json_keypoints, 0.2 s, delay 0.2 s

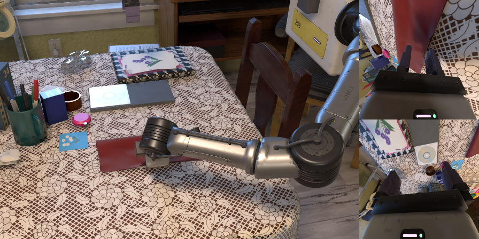R 580 -182 998, 0 0 -100, 0 100 0, 94. L 584 207 766, -1 -63 -78, 1 78 -63, 34. Base. Camera 699 1037 1471, -18 -79 -58, -98 21 1
{"right": {"points": [579.8, -181.6, 1118.5, 579.8, -238.5, 998.4, 579.8, -124.5, 998.6]}, "left": {"points": [584.7, 282.1, 859.9, 584.3, 228.0, 749.3, 583.6, 185.6, 783.5]}, "base": [0.0, 0.0, 0.000]}

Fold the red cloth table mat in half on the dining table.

{"right": {"points": [580.1, -181.7, 1118.7, 580.0, -238.6, 998.6, 580.1, -124.6, 998.7]}, "left": {"points": [557.5, 269.3, 946.4, 557.5, 258.2, 819.8, 556.5, 182.0, 854.0]}}
